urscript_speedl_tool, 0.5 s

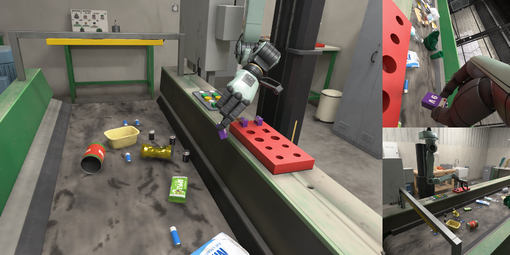R 104 317 744, -56 82 -7, -19 -22 -96, 9, tips 28 36 149, 26 74 151, 8 54 75, -13 52 67. Base. Camera 590, 2 41 91, 100 -5 0

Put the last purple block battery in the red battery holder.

speedl(in_tool([0.059, -0.044, -0.142, -0.19, -0.40, -0.44]), a=5)
rq_move(255)
set_thumb([0.004, 0.002, -0.001])
set_index([-0.002, -0.001, -0.001])
set_middle([0.000, 0.000, 0.000])
set_ring([0.000, 0.000, 0.000])
set_base([0.000, 0.000, 0.000])
